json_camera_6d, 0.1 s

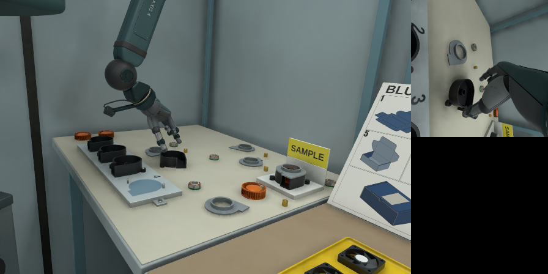R -97 18 837, 41 91 7, 32 -21 92, 55, tips 15 -1 125, 15 94 125, 6 43 74. Base. Camera 286, 5 -97 -24
{"arm": {"position": [-0.097, 0.018, 0.837], "rotation": [-0.853, 0.357, 0.381, 0.322, -0.215, 0.922], "gripper": 0.055, "thumb": [0.015, -0.001, 0.125], "index": [0.015, 0.094, 0.125], "middle": [0.006, 0.043, 0.074]}, "base": [0.000, 0.000, 0.000]}

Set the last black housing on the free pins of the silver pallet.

{"arm": {"position": [-0.097, 0.031, 0.840], "rotation": [-0.850, 0.369, 0.376, 0.313, -0.221, 0.924], "gripper": 0.056, "thumb": [0.016, -0.001, 0.125], "index": [0.015, 0.094, 0.125], "middle": [0.006, 0.043, 0.074]}, "base": [0.000, 0.000, 0.000]}
